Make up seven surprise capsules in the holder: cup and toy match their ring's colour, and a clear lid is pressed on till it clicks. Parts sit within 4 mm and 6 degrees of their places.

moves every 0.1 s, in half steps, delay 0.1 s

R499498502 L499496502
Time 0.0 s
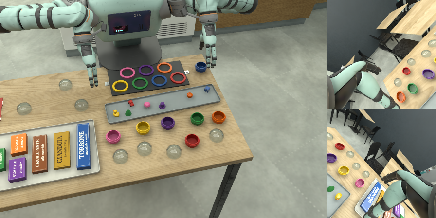C549 R447688455500600501523501403081t513490603i518589604m503589605e367654489 L546672466501600501478499598081t513510603i518411604m503410605e591658534

R498498495500502500500
R488502468503510499500e503498499
R469512426503522497500e504492502
R443522386503534497500e501492503 L499498502
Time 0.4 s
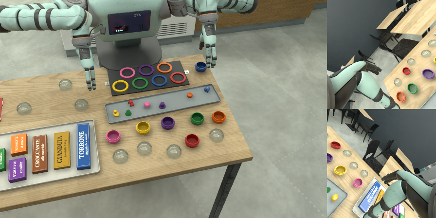C549 R445689449501600503517502401081t513490603i518589604m503589605e367654489 L546672466501600501478499598081t513510603i518411604m503410605e591658534

R409528367501542498500e501494503
R385530372497542503500e498494506
R387524399494536504500e498494506
R418514438492526503500e499498502
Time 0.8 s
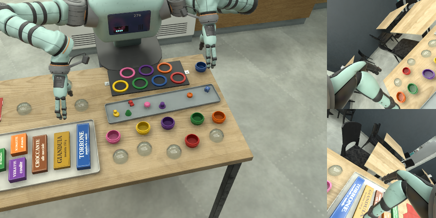C549 R425696421502600504488504401081t513490603i518589604m503590605e367652490 L546672466501600501478499598081t513510603i518411604m503410605e591658534

R461502474494512504500e503498497
R489496495
hold
hold
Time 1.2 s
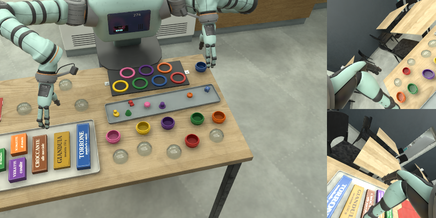C549 R417697415501600501480501402081t513490603i518589604m503590605e366651491 L546672466501600501478499598081t513510603i518411604m503410605e591658534

hold
hold
R500496504
R500494504
R500494504
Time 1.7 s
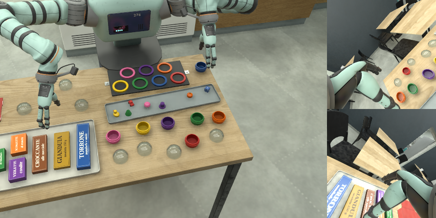C549 R417697415501600501479501402081t513490603i518589604m503590605e366651491 L546672466501600501478499598081t513510603i518411604m503410605e591658534

hold
hold
hold
L502502501502502501500
L509514495506506501500e502498505
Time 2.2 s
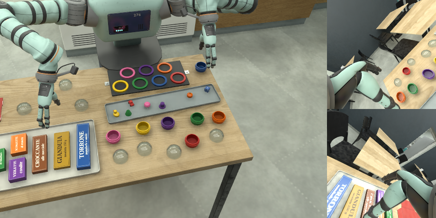C549 R417697416501600501480501402081t513490603i518589604m503590605e366651491 L546672466501600501478499598081t513510603i518411604m503410605e591658534

L523534488513514501500e504490515
L541550481514520504500e510492526
L561558474510522507500e513488536
L583560470502520505500e512488538
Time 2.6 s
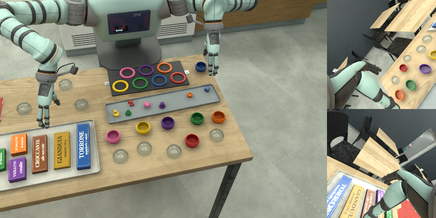C549 R417696416501600500480501402081t513490603i518589604m503590605e366651491 L550678464501600508486492599081t513510603i518411604m503410605e592656538

L601556472492518503500e512488542
L610548478487514501500e512496538
L601536487484508497500e511500531
L574524495487504494500e508502523
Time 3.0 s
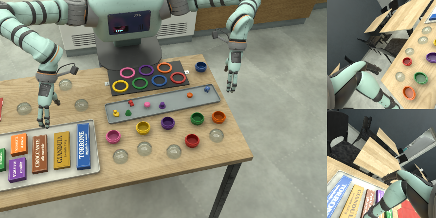C549 R417697416501600500480501402081t513490603i518589604m503590605e366651491 L572692456499600507502493600081t513510603i518411604m503410605e595654547

L539510500491502496500e502498510
L513502501
hold
hold
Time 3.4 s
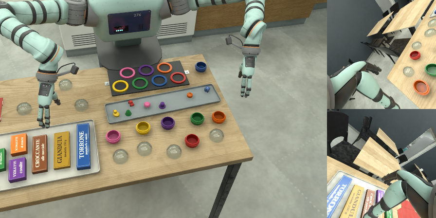C549 R417696416500600500480501402081t513490603i518589604m503590605e366651491 L583696455501600501505499600081t513510603i518411604m503410605e596654551

hold
hold
hold
L498494504
L498494506
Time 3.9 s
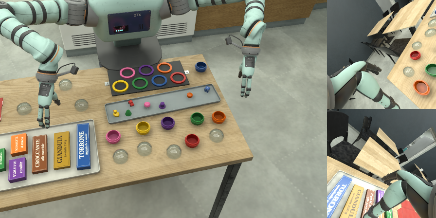C549 R417697416500600501480501402081t513490603i518589604m503590605e366651491 L583696455501600501504499600081t513510603i518411604m503410605e596654551

hold
L499496502
hold
hold
B496502500
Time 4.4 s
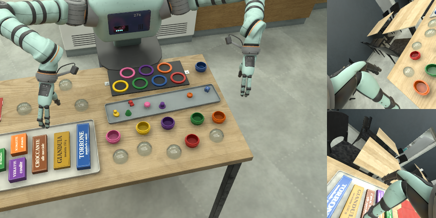C549 R417697416501600501480501402081t513490603i518589604m503590605e366651491 L583696456501600501504499600081t513510603i518411604m503410605e596654551

B486507500
B474514500
B464519500
B455523500
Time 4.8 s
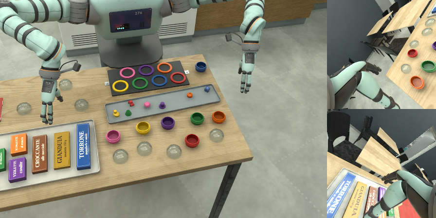C549 R418698421501600501480501402081t513490603i518589604m503590605e367651498 L584696461502600501504499600081t513510603i518411604m503410605e598653558

L503496508500500500500 B450526500
B448528500
B449527500
B452525500
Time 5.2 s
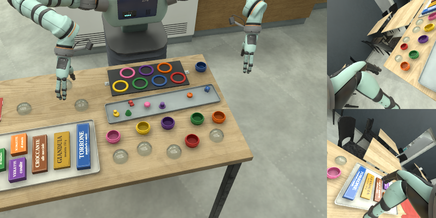C549 R425696449501600500479500402081t513490603i518589604m503590605e373651521 L591696489502600501504499600081t513510603i518411604m503410605e604653582

B459522500
B468517500
B480510500
B492504500
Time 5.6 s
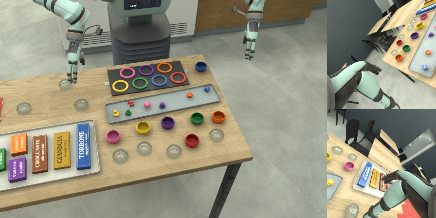C549 R430696468500600500480500402081t513490603i518589604m503590605e379651541 L596696508501600500504500600081t513510603i518411604m503410605e609653601

hold
hold
hold
hold
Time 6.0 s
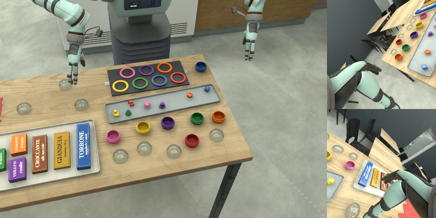C549 R430697467501600501479501402081t513490603i518589604m503590605e380651543 L596696507502600501504498600081t513510603i518411604m503410605e609654603

hold
hold
hold
hold
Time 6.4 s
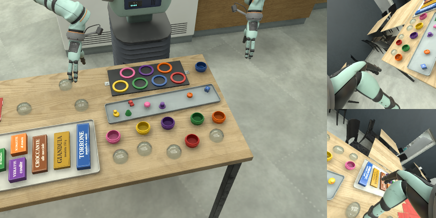C549 R430696468501600500479500402081t513490603i518589604m503590605e379651543 L596696508502600501504499600081t513510603i518411604m503410605e610653603

hold
R498498504 L498498504
R499510502e502520490 L499510502e505526489
R500530500502500501500e499546482 L500530500502500501500e511558485
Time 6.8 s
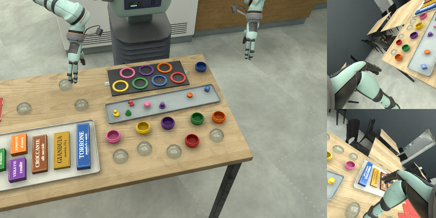C549 R430697468501600500479500402081t513490603i518589604m503590605e379651543 L596696508502600501504499600081t513510603i518411604m503410605e610653603

R502546496e498564480 L502548496e513576484
R500554496e493572482 L502554496e514582487
R500548500e492570483 L500548500500500500500e514578489
R498536504e496562485 L498536504e511566490
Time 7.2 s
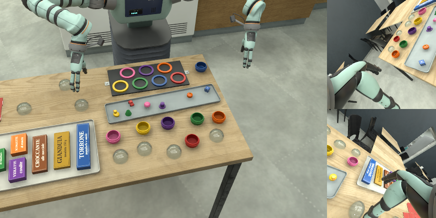C549 R430709467500600502479502402081t513490603i518589604m503590605e378664540 L596708507501600502504498600081t513510603i518411604m503410605e613669601

R498530506e496560485 L499530506e509564489
R498530506e496564485 L498530506e509568489
R499522506e496564485 L498520506e509566489
R499504506498500499500e497546488 L498504506498500499500e506548492
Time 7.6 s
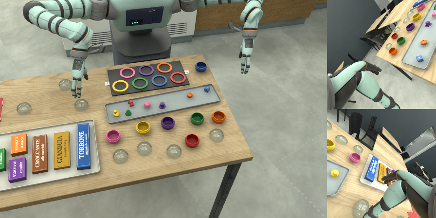C549 R430716467500600501480501402081t513490603i518589604m503590605e376678537 L596715507501600502504498600081t513510603i518411604m503410605e615683600

R498492506e501518494 L499492506e503522493
hold
hold
hold
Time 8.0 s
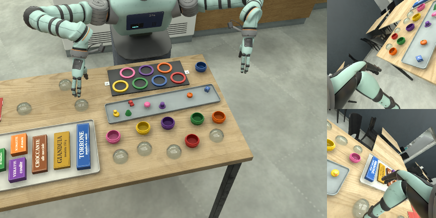C549 R430716468501600500479500402081t513490603i518589604m503590605e375683537 L596715508502600501504499600081t513510603i518411604m503410605e616689600

hold
L490498502500504500500
L461490516498512499500
L414482537496526498500e496480509
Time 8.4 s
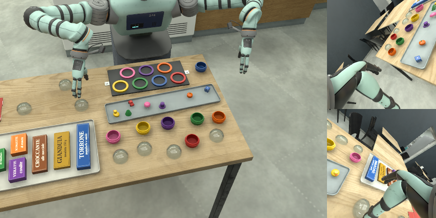C549 R430717468500600501480501402081t513490603i518589604m503590605e375683537 L595716508502600501506499600081t513510603i518411604m503410605e616689600

L377484562496538498500e494468519
L363494585500544500500e494470524
L374504596504544502500e496478524
L404510587506534502500e498486521
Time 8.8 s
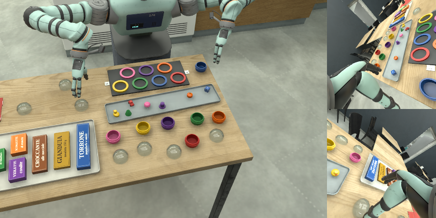C549 R430716468501600500480500402081t513490603i518589604m503590605e375683537 L568714523503600498535501594081t513510603i518411604m503410605e615683605

L442510558505522504500e500494511
L478504525
L494500508
hold
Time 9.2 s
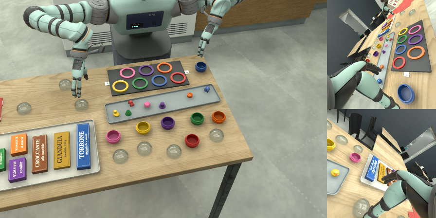C549 R430717468501600500479500402081t513490603i518589604m503590605e375683537 L557716533502600499547500588081t513510603i518411604m503410605e615681609

hold
R499496502 L499500502500502500500t500498501i500502501m500503500
L499508502500504500500t500495501i500505501m500505500
L498522504500504500500t500496501m500505500
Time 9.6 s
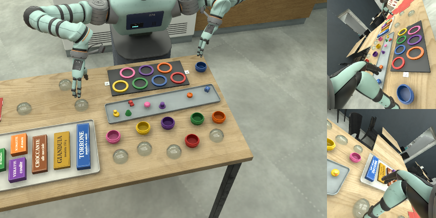C549 R430717468500600500480501402081t513490603i518589604m503590605e375683537 L557716533502600500547499588081t513510603i518411604m503411605e615681609

L500536504500504500500t500494500i500505500m500505500
L499548502t500494501i500503501m500502500
L499554502t500480502i500512502m500506501
L499548502t500495500i500503500m500502500
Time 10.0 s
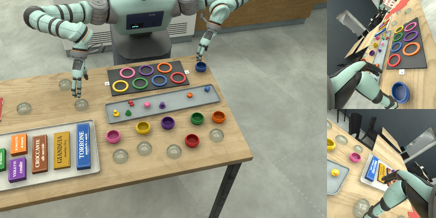C549 R430717468501600500480500402081t513490603i518589604m503590605e375683537 L557726533502600500550499587071t513501605i518418606m504417605e615683609

L501538503t500488500i500508500m500505500
L501526503t500506499i500495499m500500499
L499514502t500510499i500494499m500498500
L499504502i500494499
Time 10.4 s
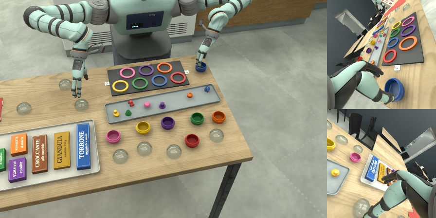C549 R430717468500600500480500402081t513490603i518589604m503590605e375683537 L557734533501600500550499587059t513494605i518423606m504421605e616684609

hold
hold
hold
L499498502
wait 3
L502504501
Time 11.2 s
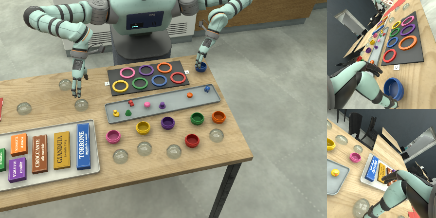C549 R430717468500600500480501402081t513490603i518589604m503590605e375683537 L557735533502600500550499587071t513502605i518419605m504419605e616684609

L502514501
L502526501
L501532503
L499528502
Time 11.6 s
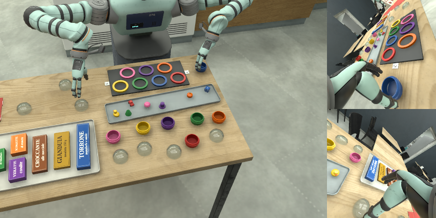C549 R430717468501600500480501402081t513490603i518589604m503590605e375683537 L557738533502600500550499587071t513503605i518419605m504419605e616685608

L499522502
L499514502
L499508502
hold
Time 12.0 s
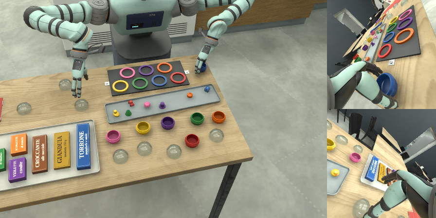C549 R430717468500600500480501402081t513490603i518589604m503590605e375683537 L557744533502600500550499587071t513503605i518419605m504419605e616687607

hold
hold
Lt500495500i500505500m500505500
Lt500489500i500511500m500511500
Lt500488500i500512500m500512500
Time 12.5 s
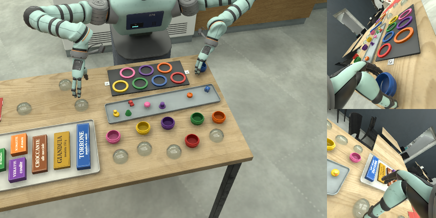C549 R430717468500600500480501402081t513490603i518589604m503590605e375683537 L557745533502600500550499587069t513501605i518420605m504420605e616687607

Lt500489500i500511500m500512500
Lt500489500i500511500m500511500
Lt500499500i500501500m500499500
Lt500494499i500502499m500498499
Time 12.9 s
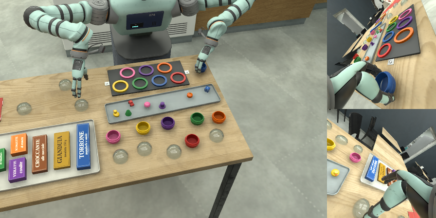C549 R430717468500600500480501402081t513490603i518589604m503590605e375683537 L557745532502600500550499587046t513492605i518432606m504433606e616687607

Lt500492499i500503499m500499499
L499492502t500491499i500506499m500503499
L499482502i499508500m500504500
L497468501t501492500
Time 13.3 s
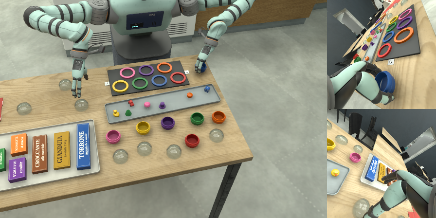C549 R430717468500600500480501402081t513490603i518589604m503590605e375683537 L557745533502600500550499587047t513490604i518431605m503431605e616687607

L490452498
L466448488e494490463
L434458471
L413472460500498500500
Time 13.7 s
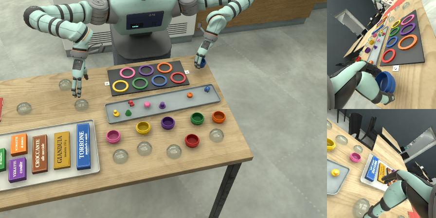C549 R430716468500600500479500402081t513490603i518589604m503590605e375683537 L556737532502600500550499587046t513491604i517432605m503433606e616685604

L405484457
L403492458500498500500
L400496459
L402498460497498501500
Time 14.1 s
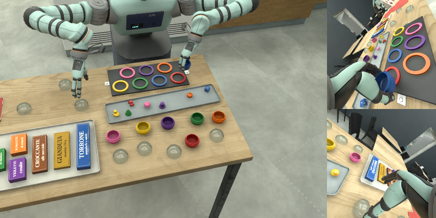C549 R430717468500600500480501402081t513490603i518589604m503590605e375683537 L534732521502600501549498587046t513491605i517432605m503433606e608685578

L408498460e428498410
L420500463e433494429
L434504471e443502445
L457508484497498501500e462514462
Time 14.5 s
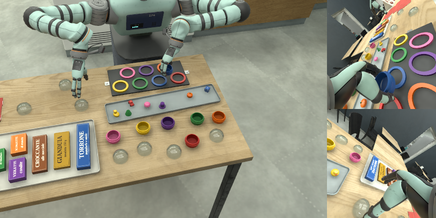C549 R430717468500600500479501402081t513490603i518589604m503590605e375683537 L514732512502600501548498588046t513491605i517432605m503433606e593683558

L482514492e483518479
L496508498499500502500
hold
L501500503
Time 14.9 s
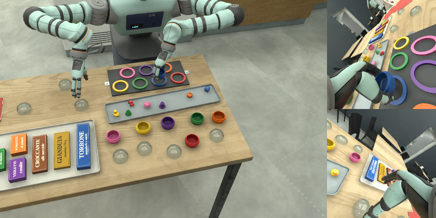C549 R430717468501600500480501402081t513490603i518589604m503590605e375683537 L507734509502600500547499588046t513491605i517432605m503433606e588685553

hold
hold
hold
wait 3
L503496503
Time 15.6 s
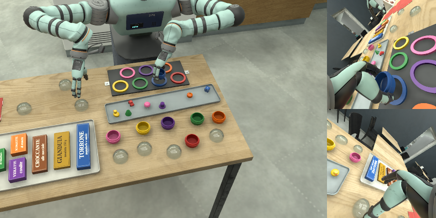C549 R430717468501600500480501402081t513490603i518589604m503590605e375683537 L507735509502600500547499588046t513491605i517432605m503433606e588685553

hold
hold
L501498503
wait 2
L500500500
L501504498
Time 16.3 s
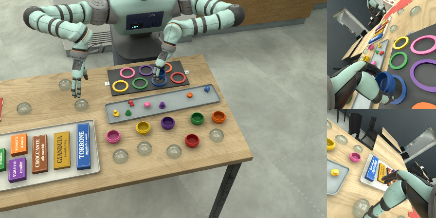C549 R430717468501600500480501402081t513490603i518589604m503590605e375683537 L508735509502600501547499588046t513491605i517432605m503433606e588685553

L500512500
L501518503
L501518503
L501516503
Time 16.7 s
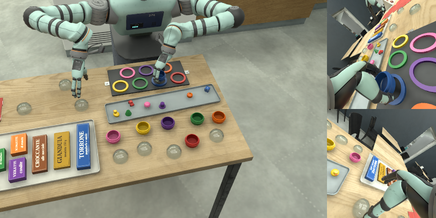C549 R430717468501600500480501402081t513490603i518589604m503590605e375683537 L508738509502600501547499588046t513491605i517432605m503433606e588687553

L501512503
L501508503
L501504503
L499502502
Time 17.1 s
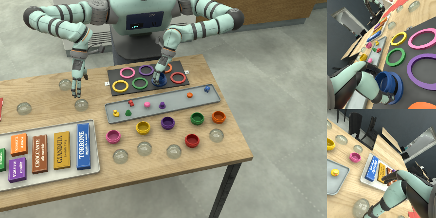C549 R430717468501600500480501402081t513490603i518589604m503590605e375683537 L508741509502600501547499588046t513491605i517432605m503433606e588689552

hold
L501500503
hold
hold
L501498503500500500500
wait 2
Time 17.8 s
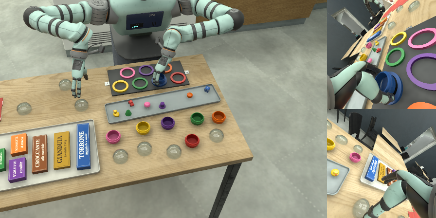C549 R430717468501600500480501402081t513490603i518589604m503590605e375683537 L508742509502600500547499588046t513491605i517432605m503433605e588689552

hold
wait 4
R508498497t500503501i500497501m500497500 Lt500494500i500504500m500501500
R514500487t500505501i500495501m500495500 Lt500498500i500501500
R522506475500498500500m500495500 Lt500501500i500499500m500499500
